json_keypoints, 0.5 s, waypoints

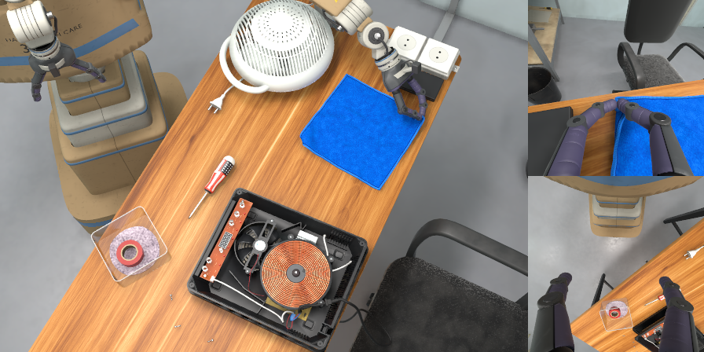R 284 5 261, 0 0 -100, 0 100 0, 126, tips 0 -74 146, 0 74 147. L 492 799 28, 74 32 -59, 51 -84 19, 0, tips 0 9 144, 0 -6 145. Camera 1157 239 1488, -39 8 -92, 30 95 -4
{"right": {"points": [284.5, 5.4, 381.3, 284.2, -67.9, 261.5, 284.3, 78.2, 261.1], "thumb": [0.0, -74.4, 146.1], "index": [0.0, 73.6, 146.7]}, "left": {"points": [402.8, 760.8, 99.2, 496.9, 790.6, 30.1, 486.7, 807.4, 26.4], "thumb": [0.0, 8.8, 144.3], "index": [0.0, -5.8, 144.9]}}

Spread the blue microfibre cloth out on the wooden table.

{"right": {"points": [284.3, 5.1, 381.3, 284.1, -68.1, 261.4, 284.2, 78.0, 261.2]}, "left": {"points": [403.6, 761.8, 97.1, 497.9, 794.1, 29.6, 487.5, 810.8, 26.1], "thumb": [0.0, -7.9, 135.1], "index": [0.0, 20.0, 129.0]}}
